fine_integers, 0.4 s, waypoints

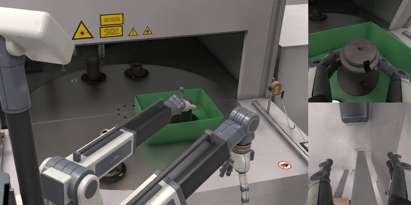R 546 68 254, 0 0 -100, 0 100 0, 126, tips 0 -75 146, 12 74 147, -12 74 147. L 633 817 107, 43 74 -51, 87 -49 0, 71, tips 0 44 145, 12 -44 146, -12 -44 147. Camera 55 -813 1113, 22 84 -50, 97 -25 1
54554,6777,25385,-10,-31414,62,12610,0,-7488,14559,1152,7361,14675,-1151,7361,14675,63307,81735,10660,-20509,-11949,-11632,7074,0,4365,14542,1151,-4391,14646,-1152,-4446,14658

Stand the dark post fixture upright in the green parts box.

54504,6700,25424,-11,-31431,34,12610,0,-7487,14559,1152,7360,14675,-1151,7360,14675,63181,81536,10436,-20644,-12009,-11447,5588,0,1207,13854,1151,-1835,14240,-1151,-1877,14258
